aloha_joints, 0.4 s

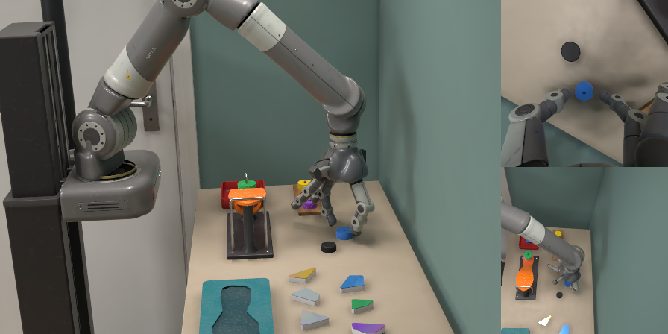R joints 19 31 8 103 -20 55 -151, 589 -123 40, 0 0 -100, -61 79 0, 51, tips 0 -38 176, 30 125 157, 0 36 178, -30 124 157. Torso joints 656. Camera 374 -1842 755, 1 95 -32, 100 -2 -4
[0.332, 0.535, 0.133, 1.790, -0.350, 0.964, -2.643, 0.34, 0.000, -0.038, 0.176, 0.030, 0.125, 0.157, 0.000, 0.036, 0.178, -0.030, 0.124, 0.157, 0.656]

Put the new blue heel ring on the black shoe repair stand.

[0.332, 0.553, 0.132, 1.788, -0.348, 0.944, -2.635, 0.34, 0.000, -0.038, 0.176, 0.030, 0.124, 0.157, 0.000, 0.036, 0.178, -0.030, 0.125, 0.157, 0.656]
